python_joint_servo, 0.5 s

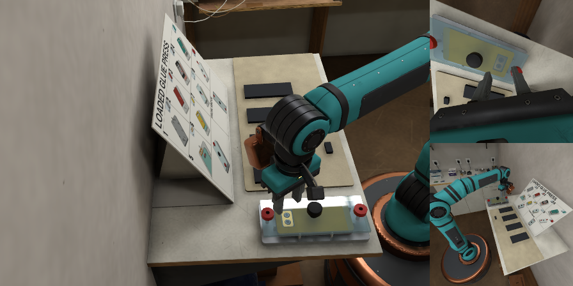R joints -49 -2 93 0 88 87, 439 438 90, 0 0 -100, 61 80 0, 40. Camera 380 974 832, 25 -64 -73, -95 -31 -5
arm.servo_j([-0.860, -0.031, 1.629, -0.003, 1.542, 1.510])
arm.gripper.move(0.040)

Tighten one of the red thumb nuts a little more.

arm.servo_j([-0.912, -0.108, 1.707, -0.005, 1.541, 0.405])
